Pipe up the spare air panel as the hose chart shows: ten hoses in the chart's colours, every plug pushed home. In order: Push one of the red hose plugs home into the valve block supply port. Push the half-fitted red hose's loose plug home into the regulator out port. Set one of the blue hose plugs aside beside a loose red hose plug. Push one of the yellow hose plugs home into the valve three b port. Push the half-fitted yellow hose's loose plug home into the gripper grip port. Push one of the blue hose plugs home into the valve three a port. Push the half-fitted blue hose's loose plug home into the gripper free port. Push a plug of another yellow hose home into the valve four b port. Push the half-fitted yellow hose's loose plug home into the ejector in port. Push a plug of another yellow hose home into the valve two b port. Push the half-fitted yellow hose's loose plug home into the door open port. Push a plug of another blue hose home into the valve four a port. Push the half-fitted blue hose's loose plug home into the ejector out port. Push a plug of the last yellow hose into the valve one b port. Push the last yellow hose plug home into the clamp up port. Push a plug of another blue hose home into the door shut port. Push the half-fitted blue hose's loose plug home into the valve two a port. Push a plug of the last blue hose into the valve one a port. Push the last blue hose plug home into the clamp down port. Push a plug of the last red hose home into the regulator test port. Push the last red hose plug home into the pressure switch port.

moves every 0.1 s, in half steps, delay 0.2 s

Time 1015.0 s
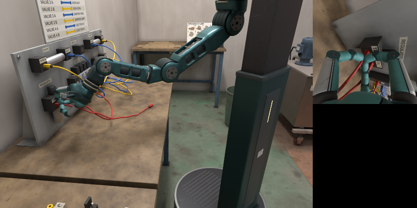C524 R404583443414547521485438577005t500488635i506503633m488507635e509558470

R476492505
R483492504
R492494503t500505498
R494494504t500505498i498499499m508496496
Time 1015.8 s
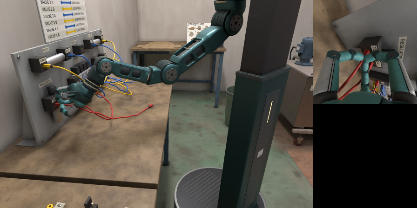C524 R404583443414546521486438577005t500488636i506503633m488507636e510560470

R494496504t500499500i504502502m501499499
R497496503t500494501i509505502m496502500
R499498502t500489502i513508502m491505500
R504500502t500489502i511507501m491505500
R509500499t500492500
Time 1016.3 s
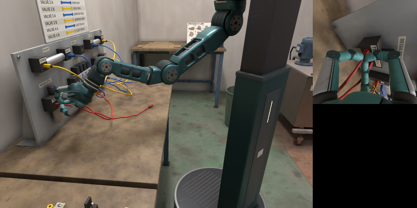C524 R404583443414546521486438577009t500486636i510506635m488507636e510560470

R514500497t500497499m495503501
R517496496t500500499
R519490497m497502501
R525478493
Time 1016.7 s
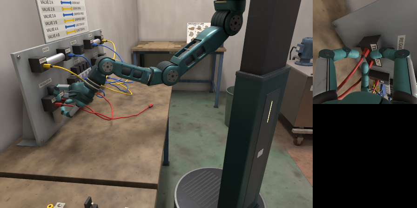C524 R406583443414546521486437577031t500475637i520512636m481511636e512562470

R533468488m501500500
R545472495500510500500
R554486510499522497500
R558504522495530496500
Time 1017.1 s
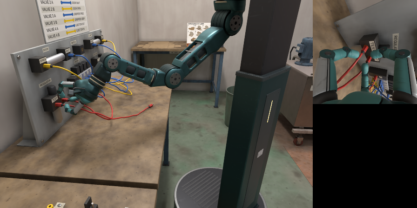C524 R411578442414546521486438577033t500476637i521512636m478513637e514565469

R556512527494534498500
R555516534494536500500
R554518536494536500500
R553518539494536500500
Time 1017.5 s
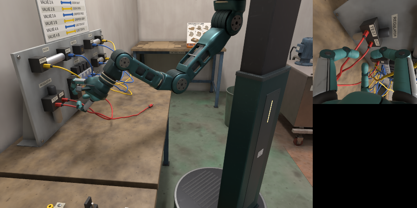C524 R424578446420548537500440580032t500476637i521512636m479512636e520571468

R550518542492536499500
R551518545492536499500
R548518546492536499500
R548518546491536501500
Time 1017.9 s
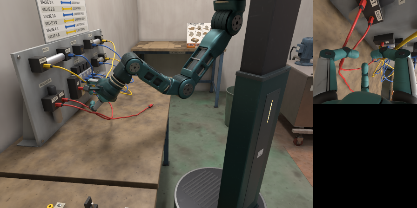C524 R435582455433551553522445580032t500476637i521512636m479512636e527576468

R547518548491536501500
R545520547492536499500
R545518547492536499500
R545518547491536501500
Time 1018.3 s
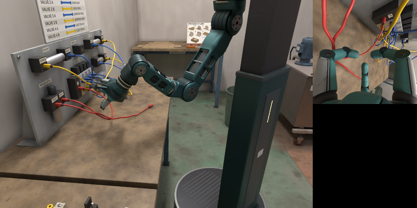C524 R447586466449556565543450576032t500476637i521512636m479512636e531581471

R544516544491536501500
R543516542491536501500
R541516541491536501500
R541516543491538501500
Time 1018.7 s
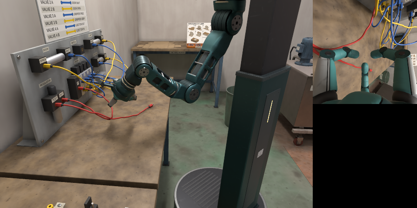C524 R457590476468561573562455565032t500476637i521512636m479512636e534584474

R539514542493538501500
R538514540493536501500
R538514538493536501500
R537514537493536501500
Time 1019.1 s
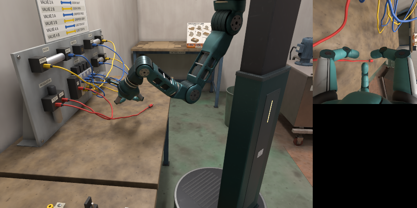C524 R466594486488566574578460548032t500476637i521512636m479512636e536586477

R537514537493536501500
R535514536493536501500
R536516534493536501500
R533520531495534502500
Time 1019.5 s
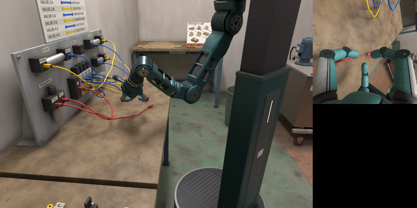C524 R475597494507570571589463527032t500476637i521512636m479512636e537587480

R532524528497530503500
R530526528497524503500
R525528523497518503500
R517526516497512501500
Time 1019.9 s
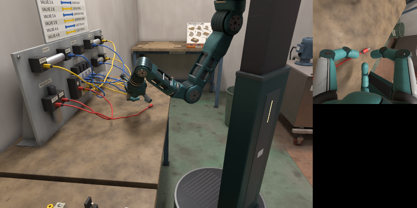C524 R483602501523573564594466505032t500476637i521512636m479512636e538589484

R511522511500506500500
R504514506
hold
hold
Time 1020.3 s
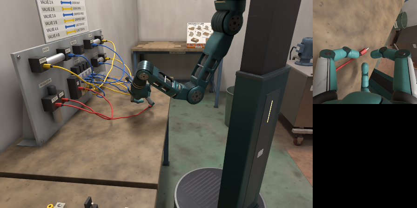C524 R487607505529575560594467496032t500476637i521512636m479512636e542591487

R505504504
R509512510
R511522515500502500500
R513528516
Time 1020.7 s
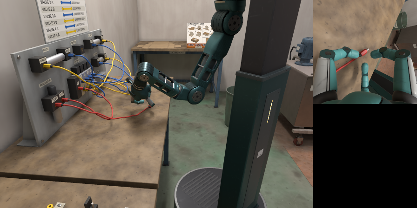C524 R488608505529575560594467496032t500476637i521512636m479512636e543592488

R512528514
R507526509
R503518503
R502512501
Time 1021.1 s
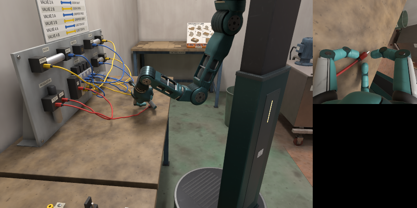C524 R490614508529575560594467495032t500476637i521512636m479512636e547594490

R502508501498500499500
hold
hold
Rt500502500i498499500m502499500
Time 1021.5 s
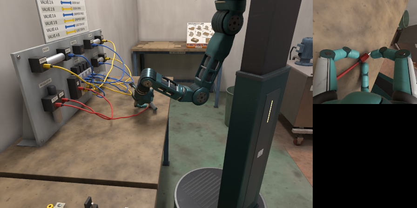C524 R490616509529575559594467496031t500476637i521512636m479512636e548594491

Rt500508500i493496500m507496500
Rt500504500i497498500m503498500
Rt500503498i495497497m504497497
Rt500505496i491495494m508495494
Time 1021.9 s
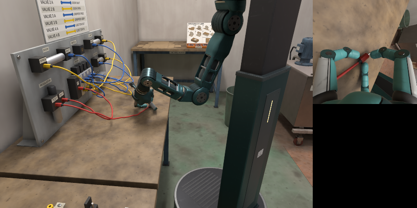C524 R490616509529576559594467496027t500479636i519511636m481511636e548594491

Rt500507496i489494493m510494494
hold
Rt500507497i496498498m509495496
Rm509495495
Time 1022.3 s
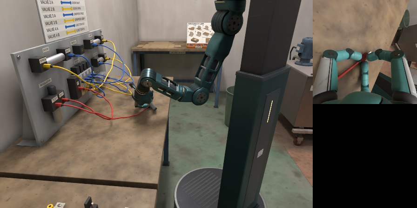C524 R490616509529575559594467496014t500483635i510506632m486508634e548594491

Rt500508496
hold
hold
hold
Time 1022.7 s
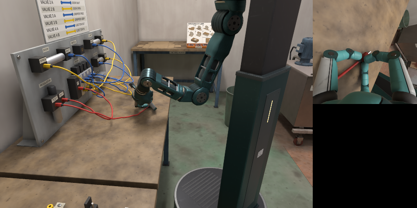C524 R490616509529575559594467496010t500483636i506504630m486508634e548594491

hold
hold
hold
R502496501
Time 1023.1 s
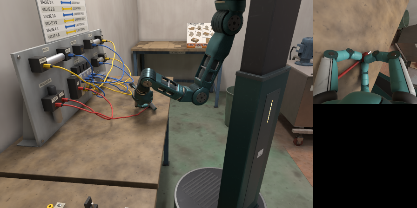C524 R490616509529575559594467496010t500483635i506504630m486508634e548594491

R502488501
R499478502t500506496i501501502m508496495
R500472500t500503498i504502504m504497498
R500472500t500502498i505503504m503498498
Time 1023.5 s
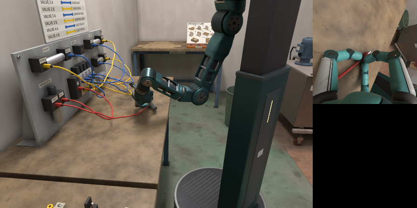C524 R491615509529575559594467496010t500484636i506504630m486508635e548594491

R498476499
R500486500
Rt500504499i499499500m506497498
hold
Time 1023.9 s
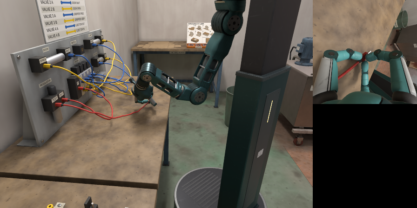C524 R490610509529575559594467496013t500484635i510506633m486508635e545593490

R500500500
hold
R500498500
R498488499500498500500
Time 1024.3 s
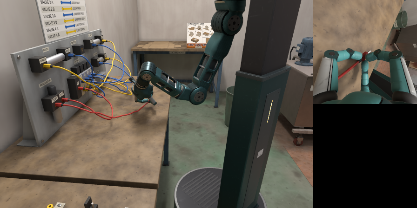C524 R491609509529575559594467496012t500484637i509505633m486508637e545593490

R494476500502494501500t500505497m506497495
R486462498502484501500
R479450498502474501500
R476444496504468502500
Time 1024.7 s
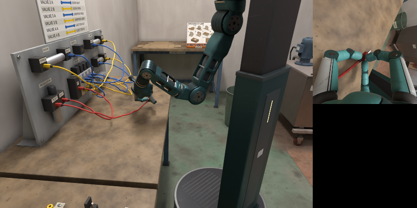C524 R490606509528575560594467497012t500484637i509505633m486508637e544592489

R476444496506466502500
R474444496508464501500
R474446496508464501500
R474446496509466504500
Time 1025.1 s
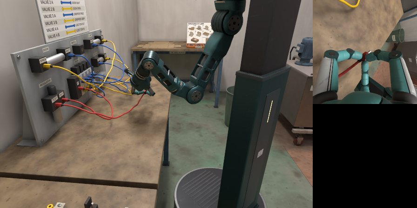C524 R484595508513573567593468518012t500484637i509505633m486508636e541591488

R474446496508466506500
R470446494508464506500
R467448495510466506500
R463450495510466508500
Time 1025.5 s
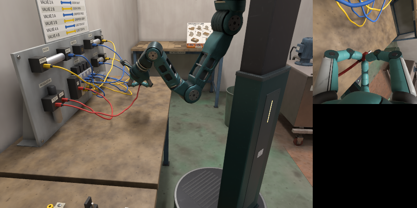C524 R478583507492569572586468540012t500484637i509505633m486508636e537589486

R458448498507466509500
R452448502504466510500
R446450506502466512500
R440454510497468512500
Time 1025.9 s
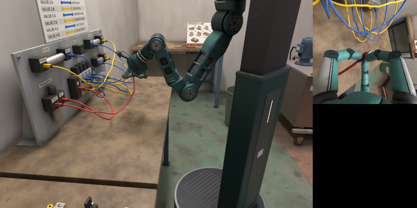C524 R469571506469563571574470559012t500484637i509505633m486508636e533586485

R433456515494468510500
R431460519492468510500
R433462520492468510500t500506496i498499499m507496495
R437466521492466510500t500507496i497498498m509495494
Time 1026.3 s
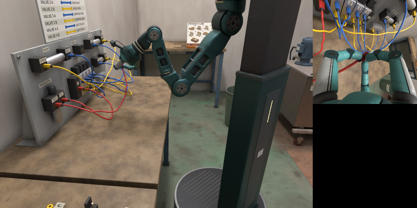C524 R455560508447560560560476577012t500484637i509505633m486508636e524581491

R441468521492466508500t500508495m510495493
R448472522491466507500t500509494i497498498m511494492
R450476521489466506500t500508495i499499499m510495493
R457478519490466504500t500509494i498499499m511494492
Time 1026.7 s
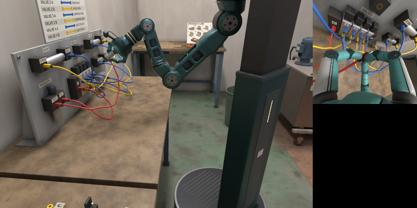C524 R441553511431559541540484590010t500484637i507504632m486508636e517575502

R463478517490466504500t500508495i500500499m510495493
R470482516490466504500t500509494i499499499m511494492
R474484515490466504500t500508494i501500500m510495493
R478484512489468506500t500505496i504502503m506497496
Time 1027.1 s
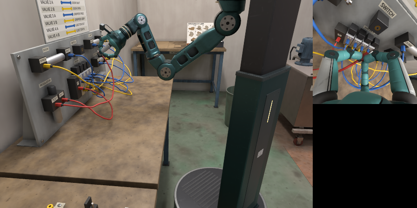C524 R431548515421559518517492598009t500484637i505503631m486508636e513569514

R481486509487468505500
R481488509489470506500
R478490510488474508500i501500501m507496495
R473494508491482507500t500506495i499499499m508496494
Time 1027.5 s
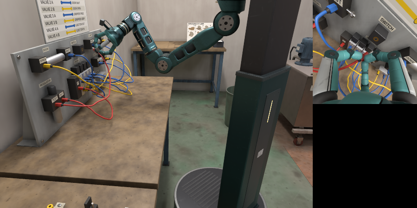C524 R425544517418556493492501600011t500484637i507504632m486508636e511563524

R470500509493488506500t500507495i498499499m508496494
R476506505m509496494
R483508504m509496494
R491504501500500500500i500500501m509496494
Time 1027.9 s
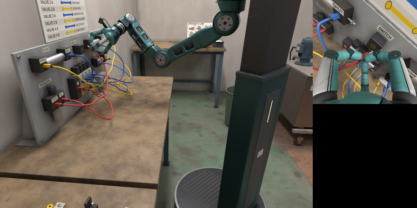C524 R420543518417551477477507597011t500484637i507504632m486508636e509558529

hold
R500500500
hold
hold
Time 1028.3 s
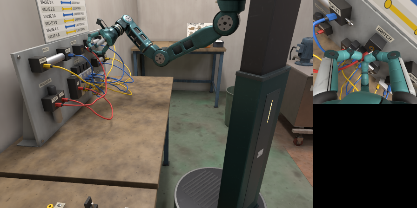C524 R417544519417551476476508597010t500484637i506504631m486508636e508556529

hold
hold
Ri501501502
hold
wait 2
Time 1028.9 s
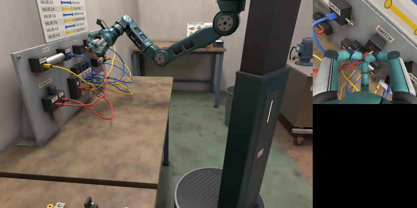C524 R417544519417551476476508597010t500484637i506504632m486508636e509556529

hold
Rt500508494m509496493
hold
hold
hold
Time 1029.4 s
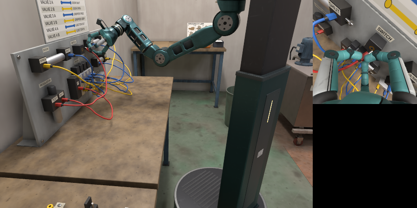C524 R417544519417551476476508597010t500484637i507504632m486508636e509556529

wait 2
Rm510496493
Rm510496493
Rm510496493
R498502499499500497500i501501502m510496493
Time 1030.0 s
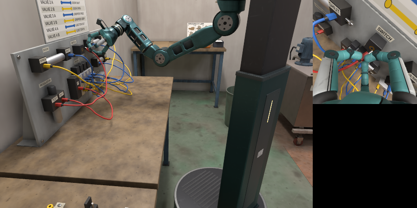C524 R417544519417551476476508597010t500484637i507504632m486508636e509556529

R493506495499500493500m510496493
R492506494499500491500m510496493
R490504498m510496493
R491502501m510496493
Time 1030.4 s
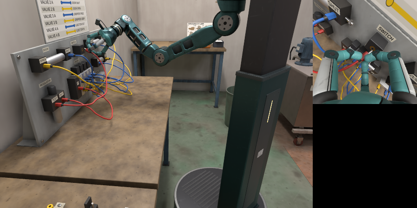C524 R416545518419553476477509597010t500484637i507504633m486508636e508556528

R494500500m510496493
R496498500m510496493
Rm510496494
Rm510496494
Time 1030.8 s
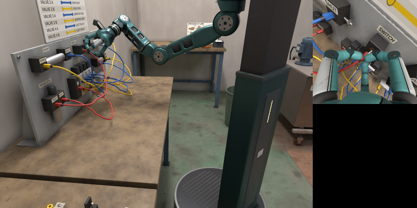C524 R414545518420554476477509597011t500484637i507504633m486508636e507554528

Rm510496494
Rm510497493
Rm510497493
Rm510497493
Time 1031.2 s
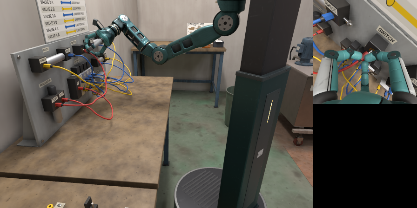C524 R414545518420554476477509597011t500484637i507504633m486508636e506553528

Rm510497493
Rm510497494
Rm510497494
Rm510497494
Rm510497494
Rm510497494
Rm510497493
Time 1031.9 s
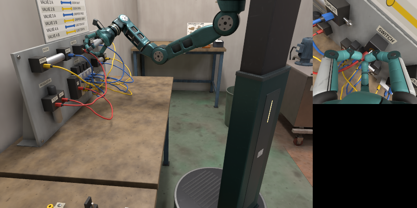C524 R414545518420554476477509597011t500484637i507504633m486508636e506553528

R500502500m510497493
R499504502m510497494
R499504502m510497494
Rm510497494
Rm510497494
Rm510497494
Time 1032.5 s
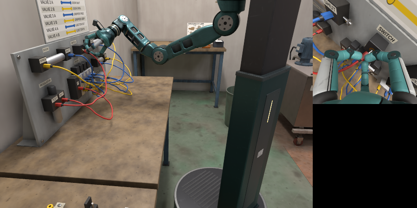C524 R414546518420554476477509597011t500484637i507504633m486508636e507554528

Rm510497494
Rm510497493
Rm510497493
Rm510497494
Rm510498494
R499502502m510498494
R497502501m510498494
Rm510498494
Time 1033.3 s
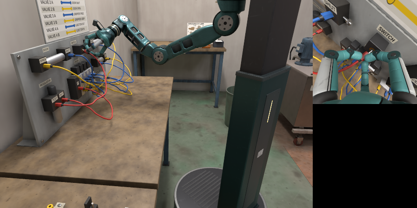C524 R414546518420554476477509597011t500484637i507504633m486508636e507554528

Rm510498493
Rm510498493
Rm510498493
Rm510498493
Rm510498493
Rm510498493
Rm510498493
R499502502t500507494m510498493
Rm510498494
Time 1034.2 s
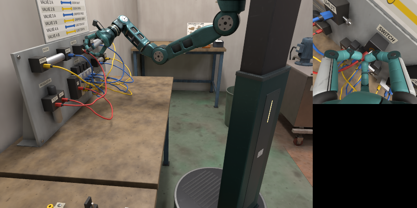C524 R414546518420554476477509597011t500484637i507504633m486508636e507553528

Rm509498494
R497500501m509498494
Rt500507495m509498494
R497496503499500502500m509498494
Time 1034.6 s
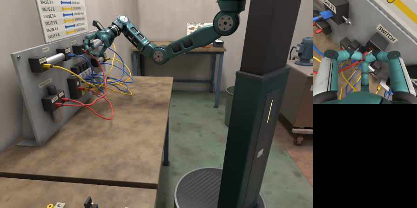C524 R414546518420554476477509597011t500484636i507504633m486508636e507554528

R498492506499502502500m509498494
R500488506500502504500m509498494
R500486506500502504500t500506496i499500498m507498496
R499486508500504504500t500507496i498499497m509498495
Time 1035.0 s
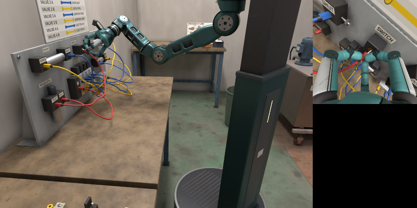C524 R413545519419554476477509597011t500484636i508504634m486508636e507553529

R497488507500504504500t500508495i497499497m510497495
R497496503500502504500t500508494m511497493
R498500499500502504500t500507495i499500500m509498495
Rt500506498i498499499m507496496
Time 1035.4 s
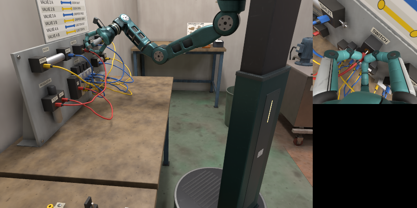C524 R413543520417551478479508597009t500484637i506503631m487508636e507553529

R500502500i496498499m506497498
Rt500501504i500500505m500500504
R500500500t500501503m501500503
Rt500502502i499499503m502499502
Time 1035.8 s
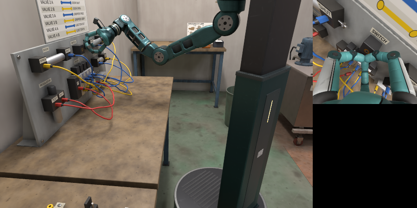C524 R413543520416550479480508598000t500491633i506504633m493504633e507554529

R500500500t500505500i497498501m504498500
Rt500501499i499500499m501499499
Rt500503498i496498497m504498497
Rt500503497
